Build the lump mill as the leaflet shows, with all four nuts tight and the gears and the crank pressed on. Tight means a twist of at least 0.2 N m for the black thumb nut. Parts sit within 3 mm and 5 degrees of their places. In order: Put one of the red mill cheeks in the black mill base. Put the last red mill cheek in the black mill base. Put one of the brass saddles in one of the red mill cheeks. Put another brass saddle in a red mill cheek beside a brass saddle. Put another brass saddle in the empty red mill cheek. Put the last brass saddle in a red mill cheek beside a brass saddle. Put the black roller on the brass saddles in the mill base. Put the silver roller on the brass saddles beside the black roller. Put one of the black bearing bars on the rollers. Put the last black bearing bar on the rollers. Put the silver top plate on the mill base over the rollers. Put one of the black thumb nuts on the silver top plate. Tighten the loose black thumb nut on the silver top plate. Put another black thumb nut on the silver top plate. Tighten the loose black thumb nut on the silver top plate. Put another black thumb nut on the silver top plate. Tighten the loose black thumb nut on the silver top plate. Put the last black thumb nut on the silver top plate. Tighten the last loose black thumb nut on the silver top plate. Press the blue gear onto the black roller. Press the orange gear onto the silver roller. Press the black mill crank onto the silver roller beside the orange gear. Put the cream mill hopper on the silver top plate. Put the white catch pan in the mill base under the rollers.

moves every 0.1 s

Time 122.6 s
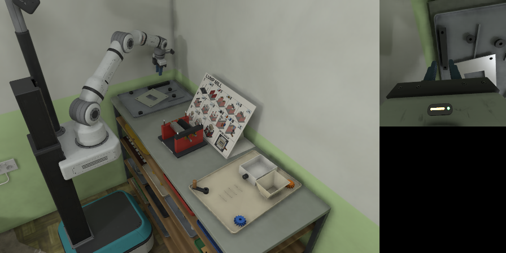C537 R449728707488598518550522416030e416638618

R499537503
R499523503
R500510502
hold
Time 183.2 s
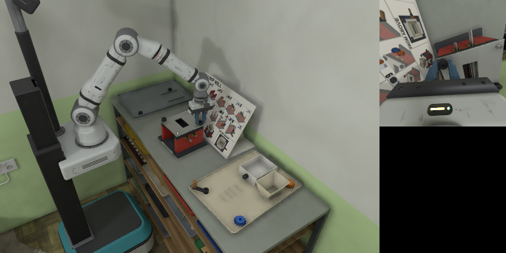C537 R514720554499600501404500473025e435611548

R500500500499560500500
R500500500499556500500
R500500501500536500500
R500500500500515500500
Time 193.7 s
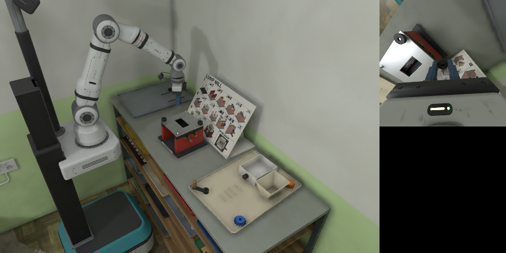C537 R486711586501600500505499600025e414600558

R531508481499494499500
R521509487
R511507494
R504503498500500500500
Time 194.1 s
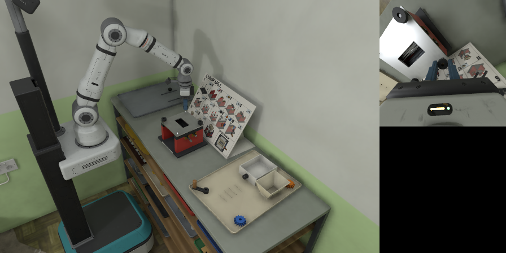C537 R494714581502600500502500600025e421604557

hold
hold
R500504500
R501508500
R501509500
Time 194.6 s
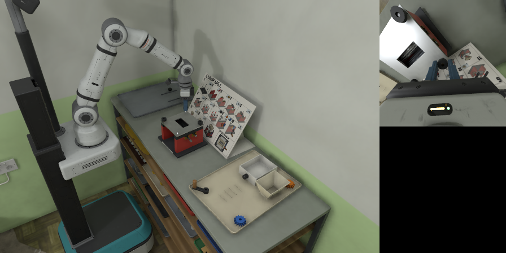C537 R494716581501600500502500600025e422604558

R501507500
R500506500
R499506500500504500500
R500505500500524500500
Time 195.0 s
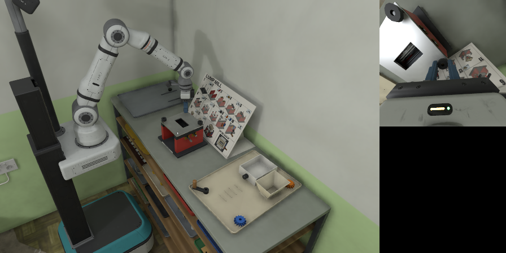C537 R494719581501600500504500600025e424605558

R500502500500546500500
R500502499500558500500
R500502499501561499500
R500502499501561499500
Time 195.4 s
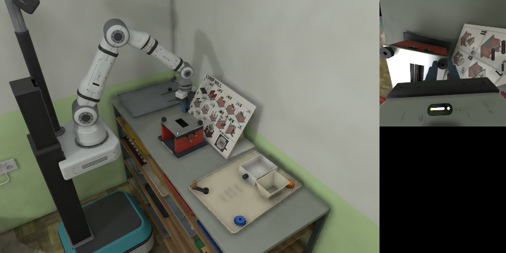C537 R494719582501600499571500571025e424605558

R500502499500557500500
R500502499500537500500
hold
R500502499500503500500
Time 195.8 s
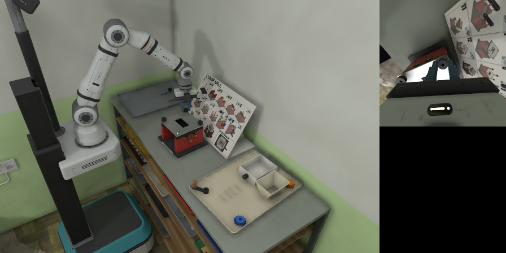C537 R494719582501600499597499525025e424605558

hold
R500502499500500500514
R500502499500500500513
hold
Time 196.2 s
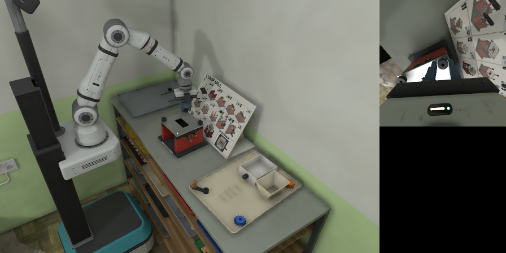C537 R494719582501600499597499524034e424605558

R500500500
R500499500
R505501498
R508503497
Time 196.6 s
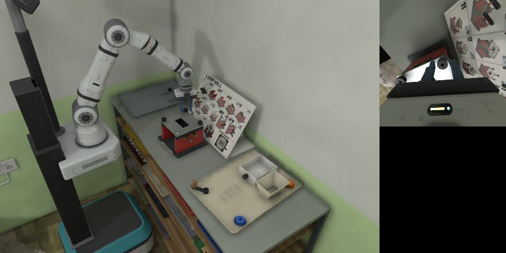C537 R495719582501600499597499524038e424605558

R505503505
R500501515
R503500520
R510500519
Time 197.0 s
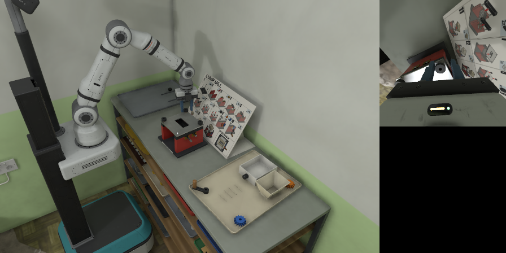C537 R495720585500600498597500524040e426607560

R519500512
R525499503
R521499490
R513499480
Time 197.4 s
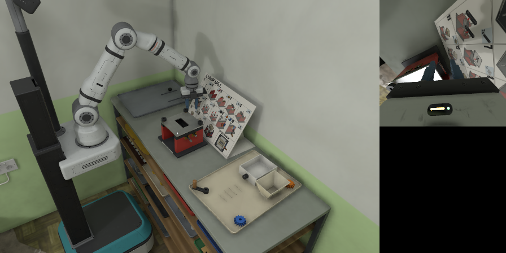C537 R503720588501600499597500523037e430610561

R505499476
R499499478
R490499482
R482499488
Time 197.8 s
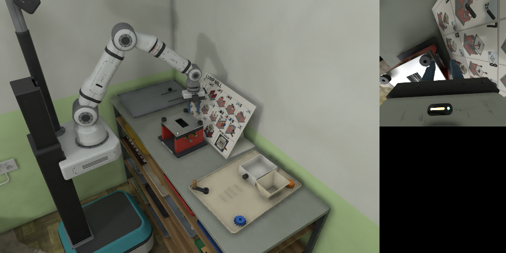C537 R504720580502600499597499524037e430609558

R478499498
R480499508
R484499519
R491498525
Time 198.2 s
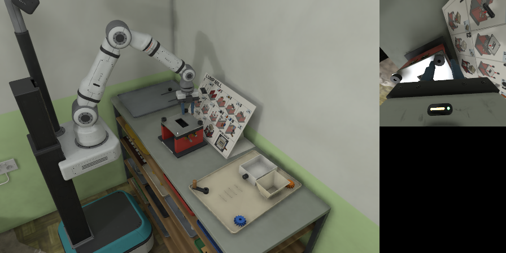C537 R496720581501600498597499524038e426606558

R501498523
R508499518
R517499513
R524499505
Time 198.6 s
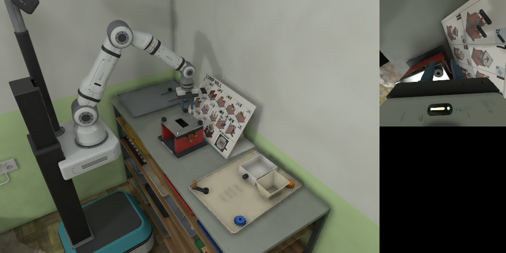C537 R497720589500600499597500524039e428608562

R522498492
R514498482
R506498475
R500498475
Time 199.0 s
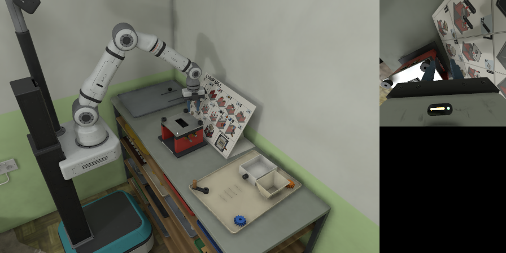C537 R505720584501600499597499524037e431610560

R492498481
R483499487
R479498497
R480498506
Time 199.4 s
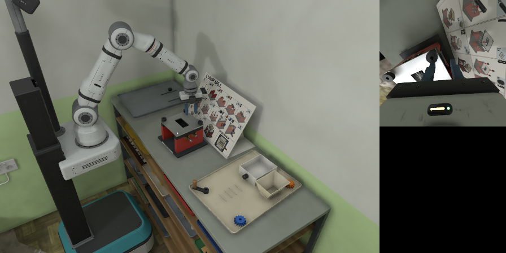C537 R500721578502600499597499524037e428607557

R484498517
R489498523
R494499512
R495499497501497500500
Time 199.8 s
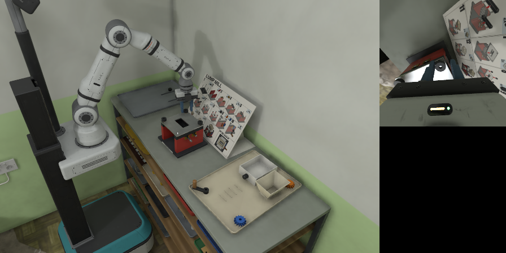C537 R495720583501600498597499524038e425606559

R496499495501478500500
R498499498500457500500
R500500500499446501500
R500500500499444501500
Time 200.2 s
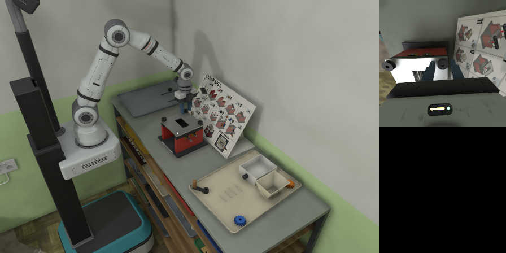C537 R494720582501600499573500569038e424605558

R500500500500444500500
R500500500500448500500
R499500499500467500500
R499500500500487500500
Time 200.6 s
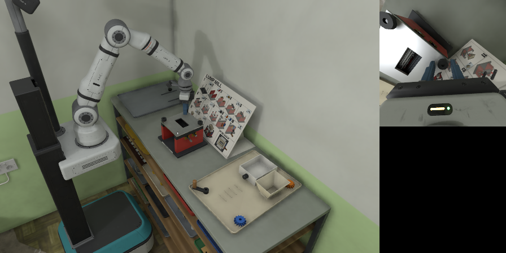C537 R494720581501600500513500599038e424605558

hold
hold
R501499500500497500462
R500498500500493500500
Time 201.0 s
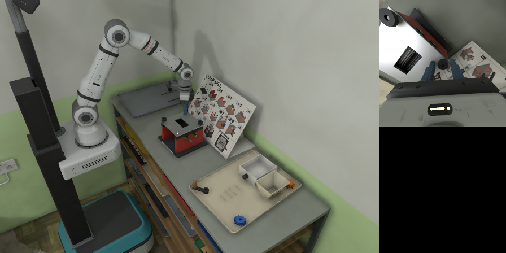C537 R494720581501600500509500600038e424605558

R500498500500494500500
R500499500500501500500
R500500500500522500500
R500500499500544500500
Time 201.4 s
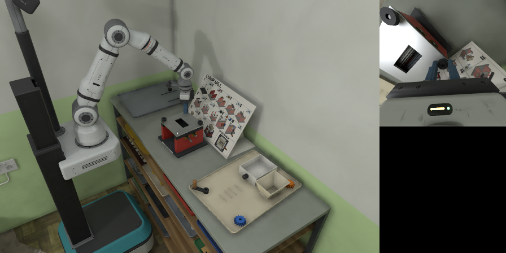C537 R494720581501600500516500599025e424605558

R500501499500555500500
R500501499500556500500
R500501500501556500500
R500501500501557499500
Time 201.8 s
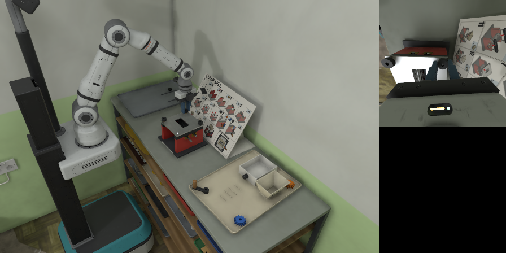C537 R494720582501600499582500557025e424605558

R500501500501557499500
R500501500500557500500
R500501500500557500500
R500501500501556500500
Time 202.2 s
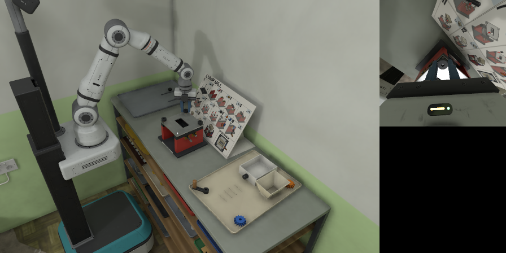C537 R495720582500600499598500478025e424605558

R500501500501556499500
R500501499500557500500
R500501499500557500500
R500501499500556500500
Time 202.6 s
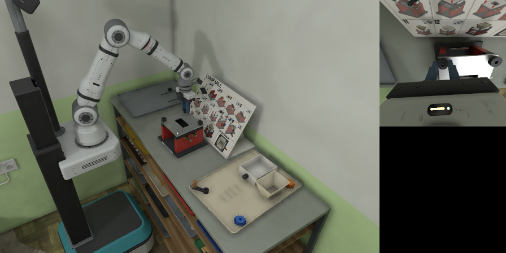C537 R495720583500600499551500414025e424605558

R500501499500556500500
R501501499501557500500
R501501499501558500500
R500501499500558500500
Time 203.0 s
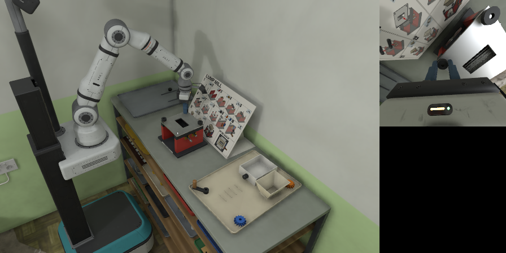C537 R496720582500600500473500404027e424605558

R500501499500558500500
R500500500500558500500
R500500500500558500500
R500500500500558499500
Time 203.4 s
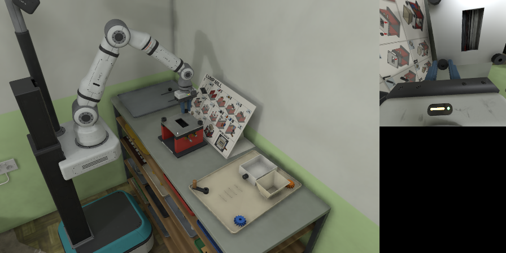C537 R496720581500600500411500454026e424605558

R500500500500557499500
R500500500501554499500
R500500500501535500500
R500500500501514500500
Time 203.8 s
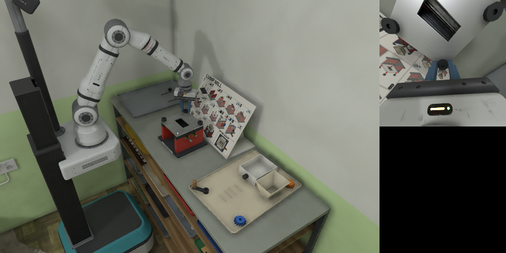C537 R495720581501600501402500521026e424605558

R500500500500504500500
hold
hold
R500500500500501500514
R500500500500501500511
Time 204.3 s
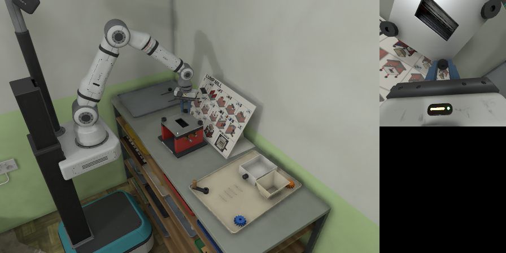C537 R495720581500600501403500523025e424605558

hold
hold
hold
hold
R500498500
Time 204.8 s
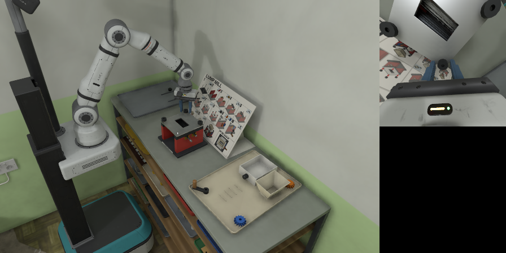C537 R495720581500600501403500524036e424605558

R500490501
R499483505
R495484520500498499500
R491490536500493500500
